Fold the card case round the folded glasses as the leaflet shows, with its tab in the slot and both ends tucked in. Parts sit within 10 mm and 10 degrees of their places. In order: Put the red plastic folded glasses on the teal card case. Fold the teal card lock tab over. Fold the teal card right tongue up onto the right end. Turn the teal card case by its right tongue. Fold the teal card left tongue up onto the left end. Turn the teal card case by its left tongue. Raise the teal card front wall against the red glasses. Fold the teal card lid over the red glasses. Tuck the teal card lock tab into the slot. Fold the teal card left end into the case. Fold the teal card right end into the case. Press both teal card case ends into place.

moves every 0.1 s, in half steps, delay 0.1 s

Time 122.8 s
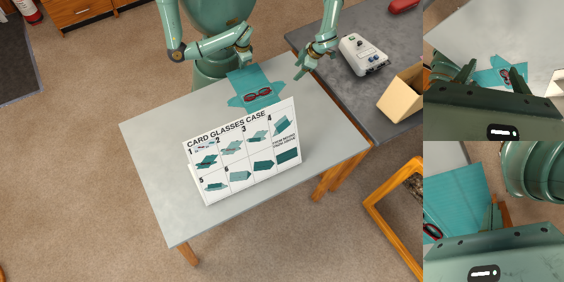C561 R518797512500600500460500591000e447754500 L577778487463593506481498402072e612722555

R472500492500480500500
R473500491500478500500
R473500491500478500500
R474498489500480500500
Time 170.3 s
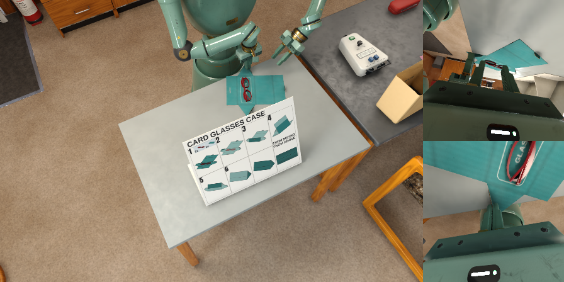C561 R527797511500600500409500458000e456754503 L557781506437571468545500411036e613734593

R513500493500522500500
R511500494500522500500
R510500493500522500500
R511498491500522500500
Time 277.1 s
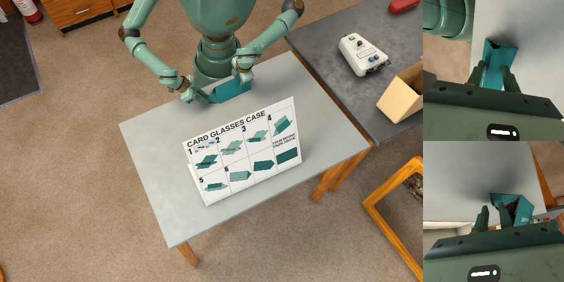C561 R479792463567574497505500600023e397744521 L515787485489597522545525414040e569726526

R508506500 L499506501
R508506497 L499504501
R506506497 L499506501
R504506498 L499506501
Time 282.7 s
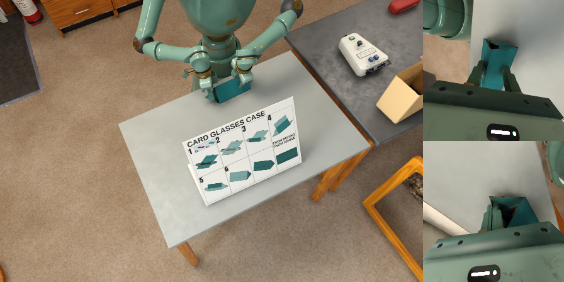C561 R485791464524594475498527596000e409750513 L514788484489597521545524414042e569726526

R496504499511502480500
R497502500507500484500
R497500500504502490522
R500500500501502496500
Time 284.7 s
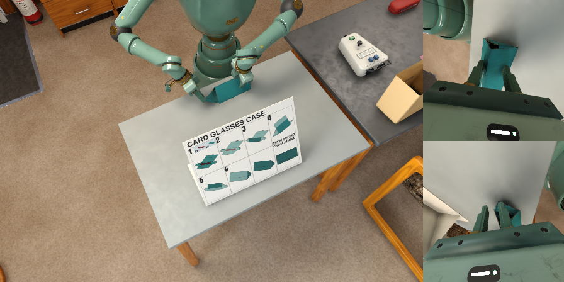C561 R473788461554583485463540584022e389735516 L514788484489597521545524414042e568726526

R488504492490472493500e489488497
R488504492490474493500
R490506493490474493500
R497508494488472492500
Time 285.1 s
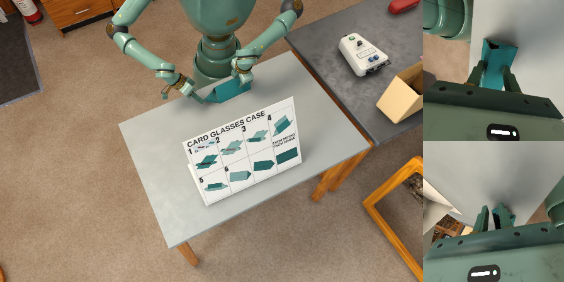C561 R471790459561579490449548571022e387732515 L514788484489597521545524414042e569726526

R504510496488472492500
R507512498489472495500
R510512498489474495500
R508508500491480495500
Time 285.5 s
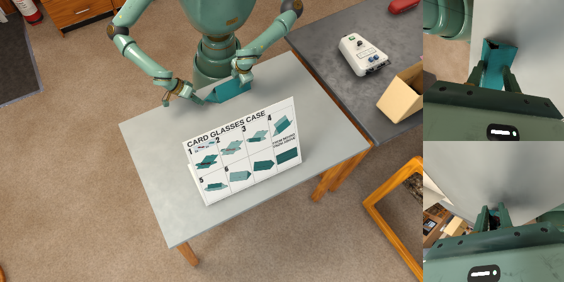C561 R473792459566575496439557555022e389734513 L514788484489597521545524414042e569726526

R506506500496488496500
R501502499499494499500
R500500500
hold
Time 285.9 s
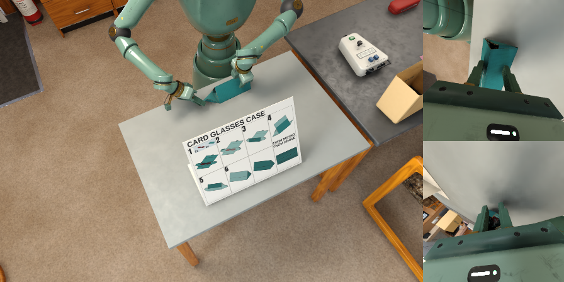C561 R473793459567574498437558552022e390735512 L514788484489597521545524414042e569726526

hold
R503500503
R507500504
R509500505
R510500507
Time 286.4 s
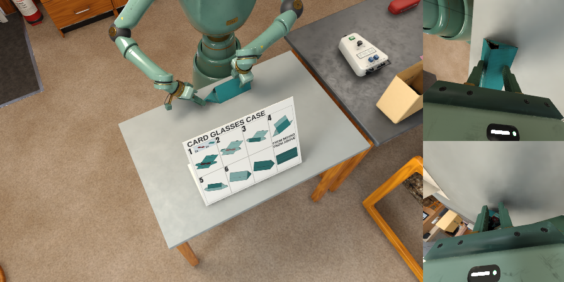C561 R474793460567574498437558552022e390735513 L514788484489597521545524414042e569726526

R510500507
R510498507
R510496507
R510496507
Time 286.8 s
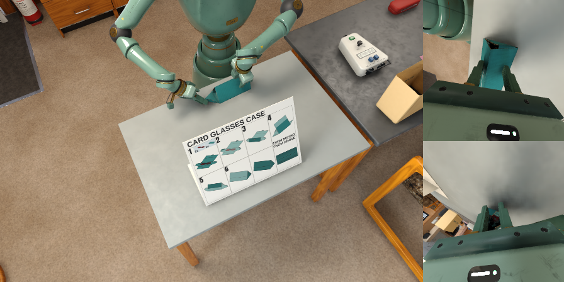C561 R476793461567574498437558552023e391736513 L514788484489597521545524414042e569726526

R511494505503498497500
R514492505506494494500
R514490505508490491500
R514490508511490491500
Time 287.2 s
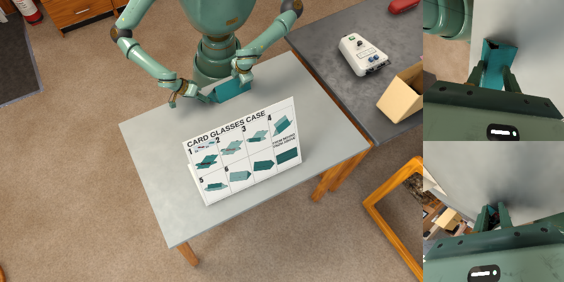C561 R479791463570572504437558552022e392736511 L514788484489597521545524414042e569726526

R513490510512490490500
R512490508511490491500
R511490505508492494500
R511492505506494497500
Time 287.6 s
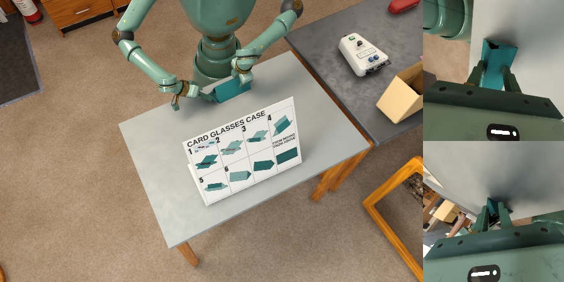C561 R482789464573567513437558552022e394737508 L514788484489597521545524414042e569726526

R510494504503498497500
R507496504
hold
hold
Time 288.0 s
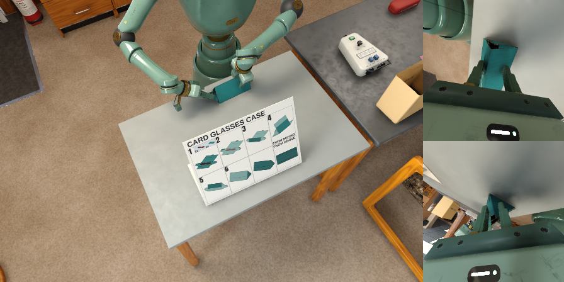C561 R484788465574566516437558552022e395737508 L514788484489597521545524414042e569726526

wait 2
R501500501
R502502504
R502502507
R500502508
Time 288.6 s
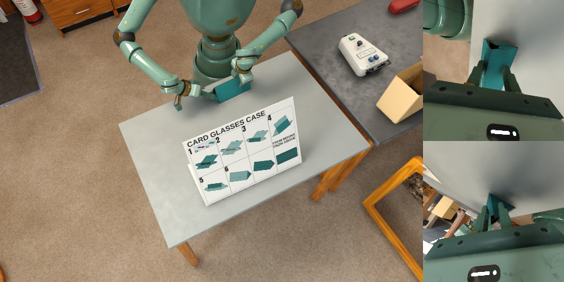C561 R484788465574566516437558552022e394737508 L514788484489597521545524414042e569726526

R500502506
R502502504
R504500504
R504498504
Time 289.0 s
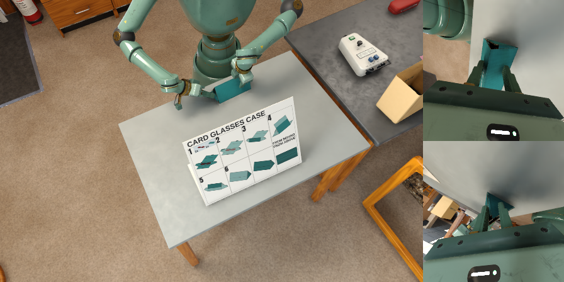C561 R484789467574566516437558552023e394738509 L514788485489597521545524414042e569726526

R504498504
R507498504
R507500504
hold
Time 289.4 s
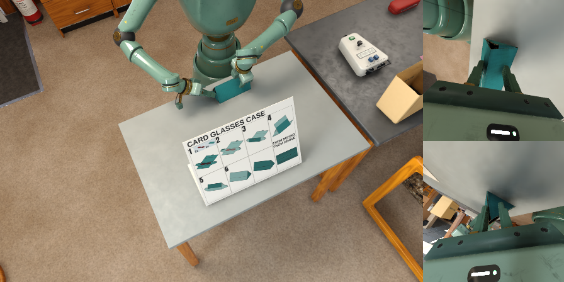C561 R485788467574566516437558552023e395738509 L514788485489597521545524414042e569726526

R501500501
R501500501
hold
hold
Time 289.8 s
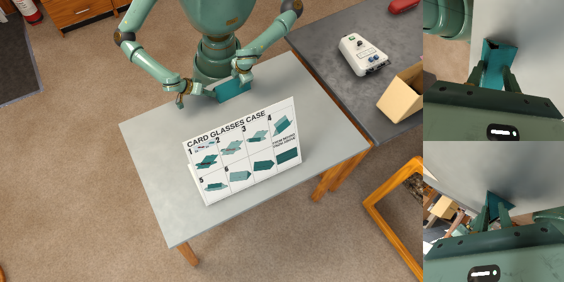C561 R485789468574566516437558552023e395738509 L514788485489597521545524414042e569726526

R501498499
R503498497
R503498497
R503498497
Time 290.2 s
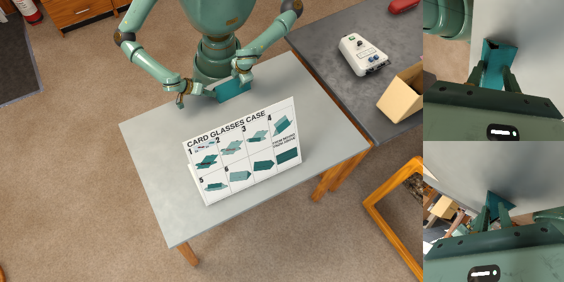C561 R486788467574566516437558552023e395738508 L514788485489597521545524414042e569726526

R504496496
R506496497
R507496498
R507498501
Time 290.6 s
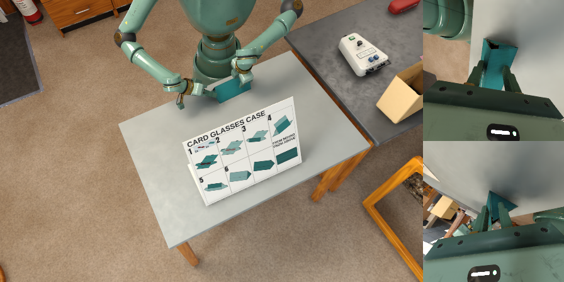C561 R486788467574566516437558552023e396738508 L514788485489597521545524414042e569726526

R509498503
R509498503
R507498504
R507500504
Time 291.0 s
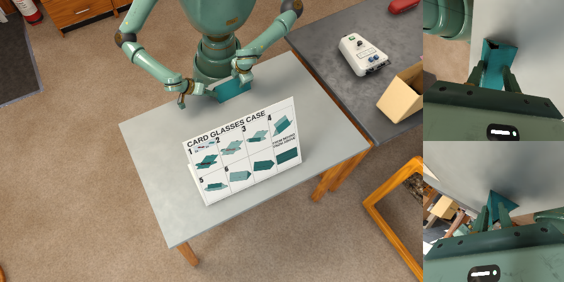C561 R488788467574566516437558552023e396738508 L514788485489597522545524414042e569726526

R507502504
R507500504
R507500504
hold
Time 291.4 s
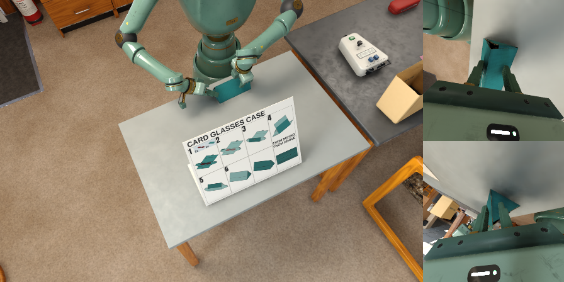C561 R488788467574566516437558552023e396739508 L514788485489597522545524414042e569726526

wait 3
R503500503
R501498501
R500498500
R497498497
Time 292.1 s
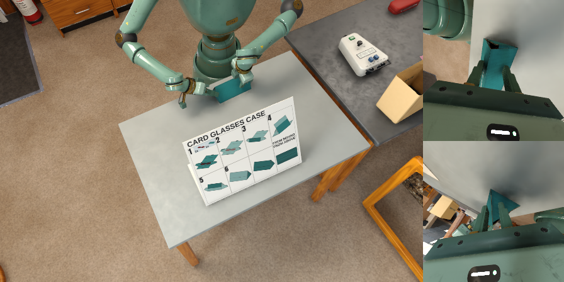C561 R488788467574566516437558552023e396739508 L514788485489597522545524414042e569726526

R494500497
R491498497
R489494495
R487492493
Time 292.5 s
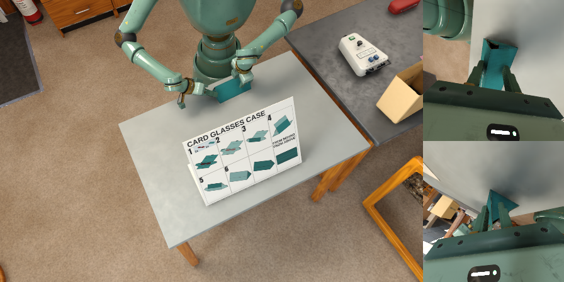C561 R487787467574566516437558552022e395738508 L514788485489597522545524414042e569726526

R489492495
R490494496
R491496497
hold
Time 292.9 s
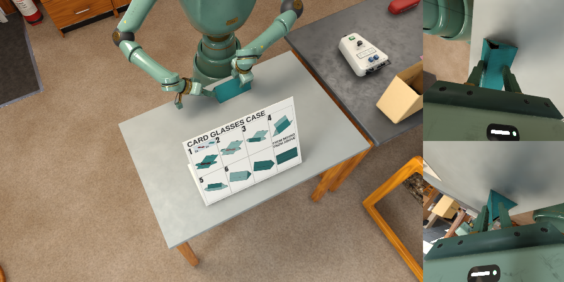C561 R484786466574566516437558552022e394736507 L514788485489597522545524414042e569726526

hold
hold
R496496499500502503500 L499504501500500500540
R493490496502504507500 L500500500500500500540
R489484497500506511500e489486495 L500494500500500500540
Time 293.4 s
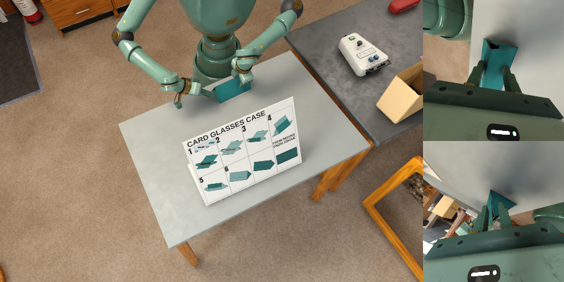C561 R484785465573567515437557553022e393735507 L514789485489597522545524414060e569726526

R486478498500508514500 L501484501500500500535
R484476496500510514500 L503472503
R484476493500510514540 L503462500
R486476495502510516540 L504454501
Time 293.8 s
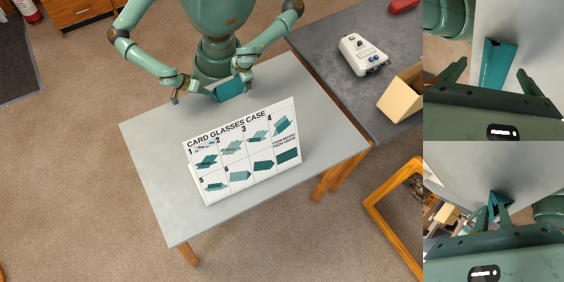C561 R480780464566575510435549558043e389729505 L515783485489597521545524414110e571724525

R489474497503512517540 L506450503
R490466502503514520540 L512448508499500499500
R490458505502514521540 L517448514497500497500
R490454507502514524515 L529452522494500497500e544480506
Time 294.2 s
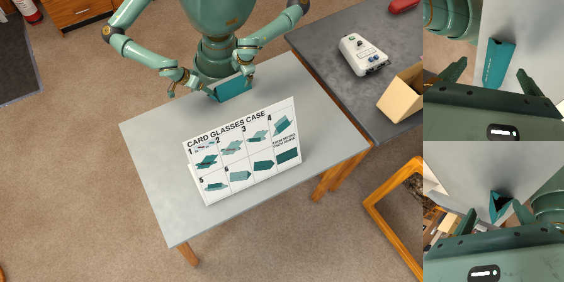C561 R478774464557582506435540565105e386722500 L517773486490597520545523414110e577718523

R492454506502514524500 L536456529493500496500
R492454506502516524500 L540456533491500495500
R492456506503516523500 L542456531490500493500
R493456507503516523500 L542456529491500495500
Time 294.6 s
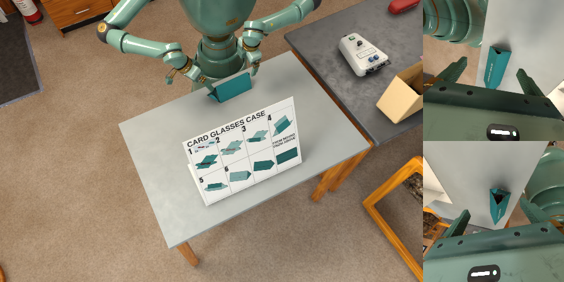C561 R476763465540592501437526574110e387715493 L526762492494599512546514412110e589712526

R490458507502514524500 L540458527491500495500
R492468506502512518500 L533466523493500496500
R493480504502508513500 L520478516497500497500
R496490502 L509490508
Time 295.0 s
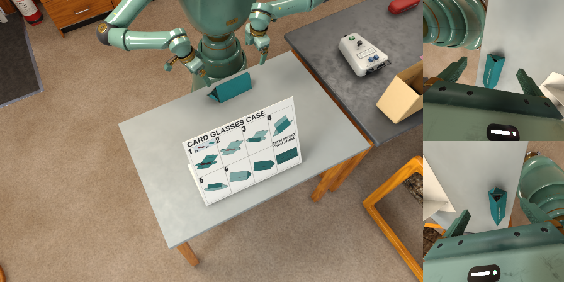C561 R474756466527596499441518579110e390712487 L532755497496600507546508412110e597706529

R499496501
hold
hold
hold
hold
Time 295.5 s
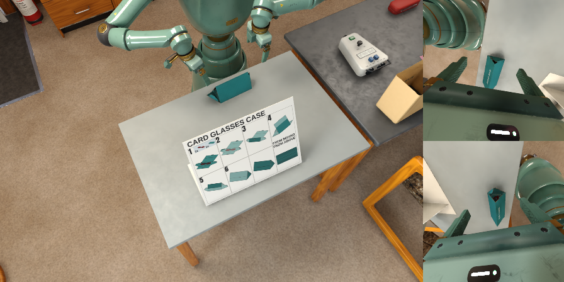C561 R474755466526597499441516579110e391712487 L533754497497600507546508412110e597706529

hold
R500500503
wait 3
R501508499500496494460 L494508497499500499478
R500518497500492489460 L487518493e486522498
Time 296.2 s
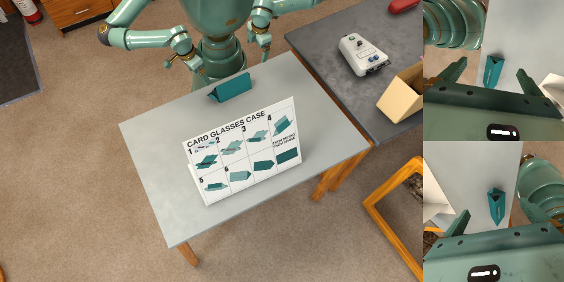C561 R474756467526596499441517579107e390712487 L533755497497600507546508412110e597706529

R497530494500488483460 L481530488496500499500
R495538490498486476460 L475540482
R497542489496484475467e474506539 L473542480496500499500
R497542489496484475500 L473540480496500499500
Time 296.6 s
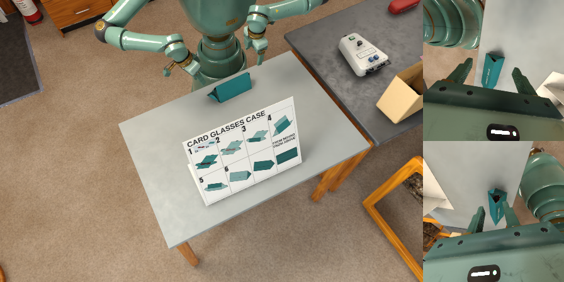C561 R473763465540592502437526573022e385713494 L528762494498600505546505411088e591713528

R495542490496484475500 L473542482496500499500
R495542490496484475500 L473544482494500497500
R496542493496484475500 L470542482
R496540496496484475500 L470542482496500499500
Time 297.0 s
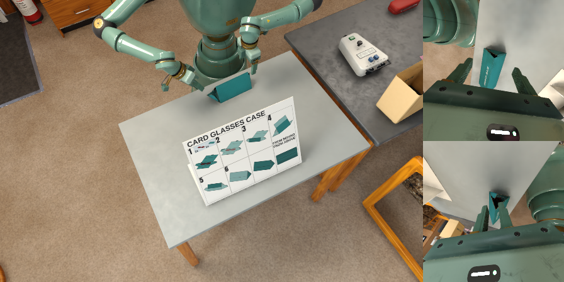C561 R473772463556583507434540564022e383717501 L522771490499600502546502411088e583719527

R497538494498484476500 L473538485496500499500
R500536494497484477500 L476534488
R508532500497488483500 L478532488
R518528504498492487500 L477530486
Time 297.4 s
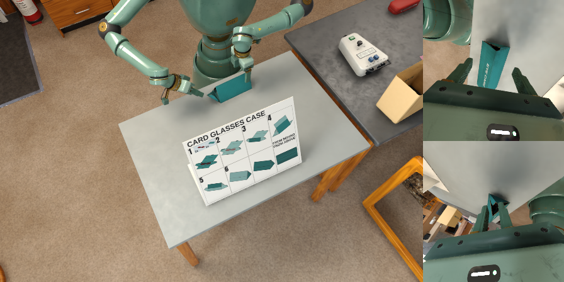C561 R473782462569571513436553555022e386726505 L516781486500600501546501411088e575724526

R524524506500492489500 L478530488
R524524506498494490500 L478528488e468520505
R521520507498496493500 L484526493
R519516507 L491524497
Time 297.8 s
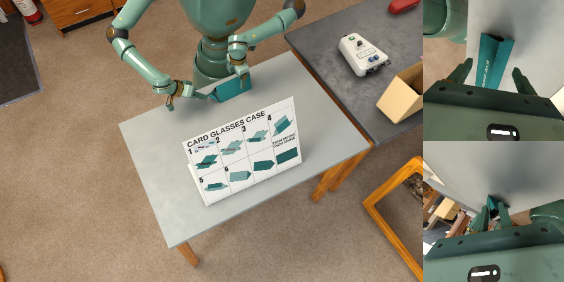C561 R478787463574565516437558552022e391733507 L511787484500600501546501411088e569728527

R517514505 L496522499
R517512502 L499520499
R511510503 L499514499
R507506501 L500508500
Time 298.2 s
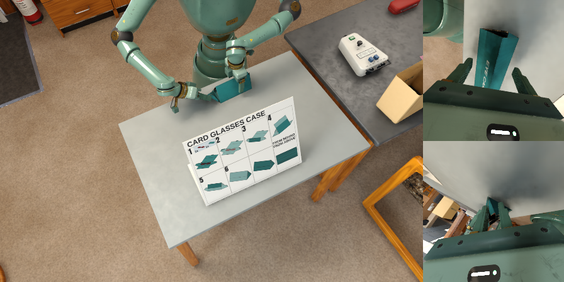C561 R481790463574565516437558552022e394736507 L511792483500600501546500411088e567729528

L500504500
R501500501
hold
hold
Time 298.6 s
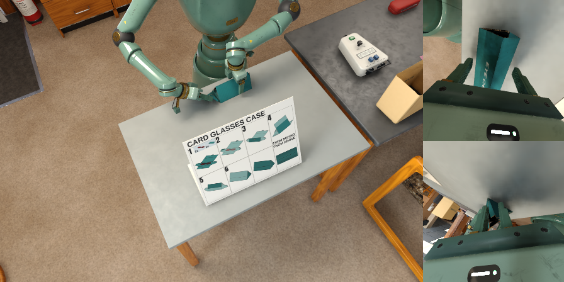C561 R482790464574565516437558552022e394736507 L511792483500600500546500411088e567730528

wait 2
L500500500500500500482
L500502500
hold
L500504503
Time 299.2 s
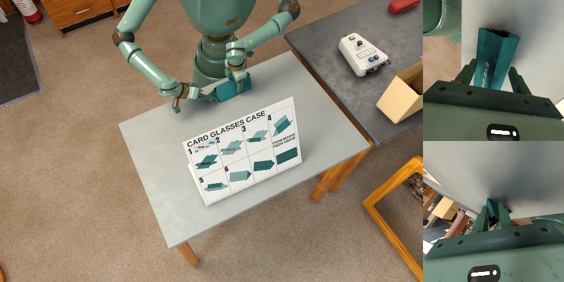C561 R482790463574565516437558552022e394736507 L511793483500600500546500411070e567730528

L500506503
L500508500
L500506500
L501504501
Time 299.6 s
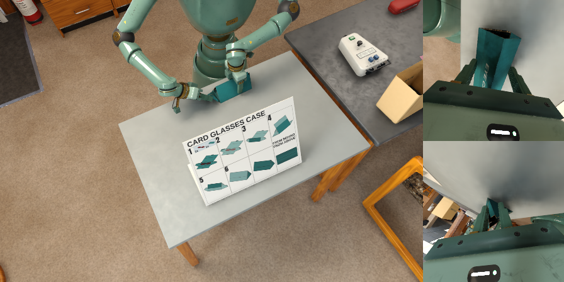C561 R482790463574565516437558552022e394736507 L511794483500600500546500411070e566731529

L501504501
L500504500
L500504500
L501506501
hold
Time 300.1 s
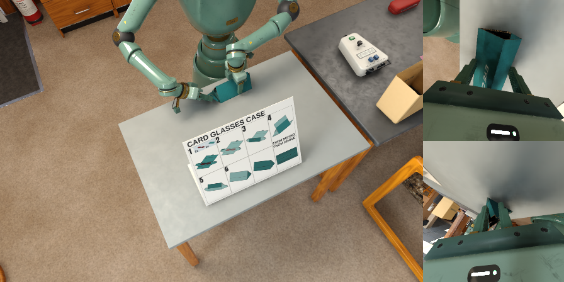C561 R482790464574565516437558552022e394736507 L511795483500600500546500411070e566731529

L500506503
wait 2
R501498501
R503498503
R506496506
R510494507
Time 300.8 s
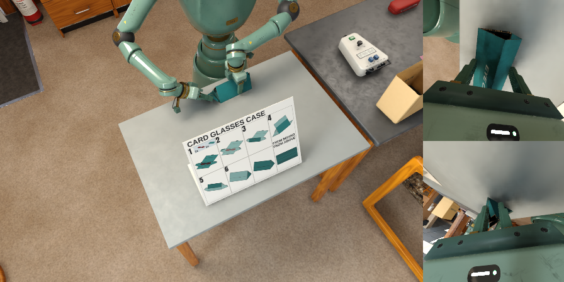C561 R482790464574565516437558552022e394736507 L511795483500600500546500411070e566731529

R510494507
R509496508 L501506501
R507498510
R507498510
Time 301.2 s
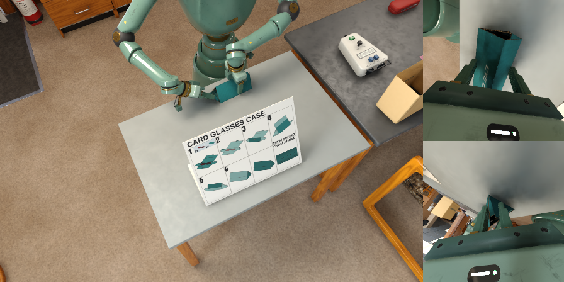C561 R484789466574565516437558552022e394737507 L511795483500600500546500411071e566731529

R507498507
R506498506
R506498503
R506498503
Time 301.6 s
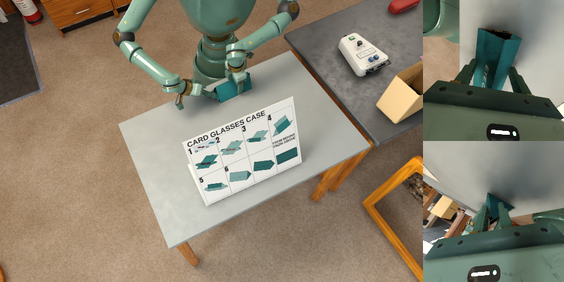C561 R485789467574565516437558552022e394737507 L511795483500600500546500411071e566731529

R507498504
R507498504
R507498504
R507498504
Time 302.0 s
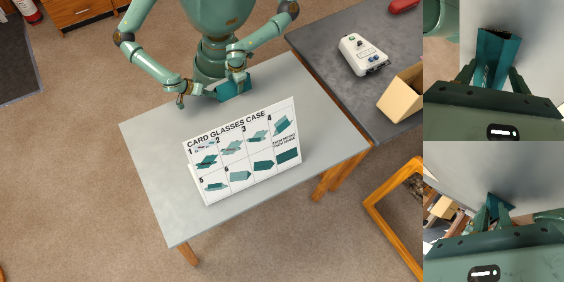C561 R486789467574566516437558552023e395737507 L511795483500600500546500411071e566731529

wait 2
R504498504
R503498503
R500500500
R497500500
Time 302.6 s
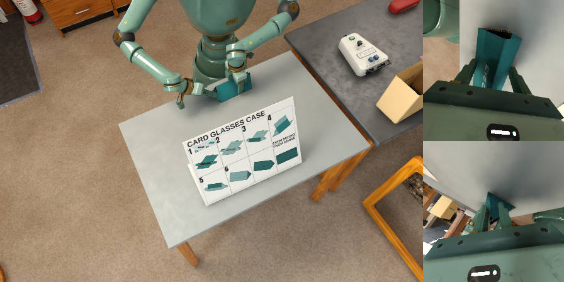C561 R486789467574566516437558552023e395737507 L511795483500600500546500411071e566731529

R497500500
R496502502
hold
R500502503
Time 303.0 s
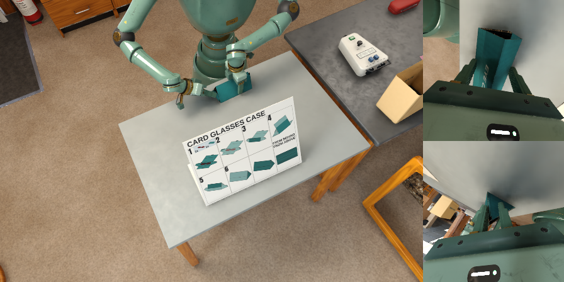C561 R485789468574565516437558552022e394737508 L511795483500600500546500411071e566731529

R503500503
R504500504
R506498503
R506498503
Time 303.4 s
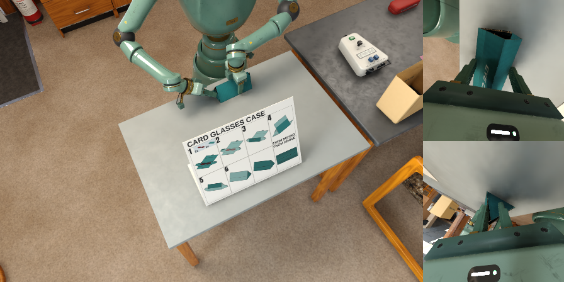C561 R486789468574565516437558552022e394737508 L511795483500600500546500411071e566731529

R504498501
hold
R501500501
hold
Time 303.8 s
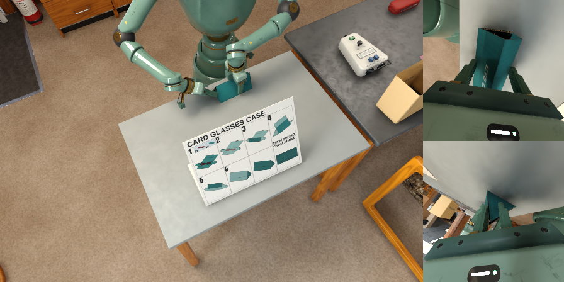C561 R487789468574565516437558552023e395737508 L511795483500600500546500411071e566731529

hold
hold
R500498500
R501498499
R501498496
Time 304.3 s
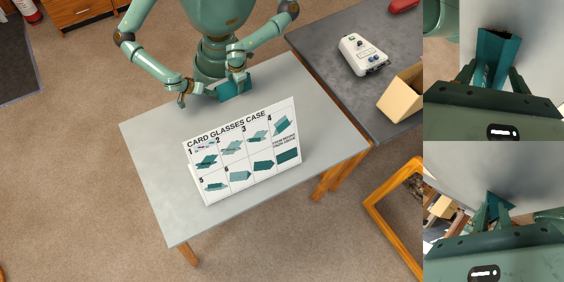C561 R487789468574565516437558552022e395737508 L511795483500600500546500411071e566731529

R500498494
R501496496
R501496496
R501496499
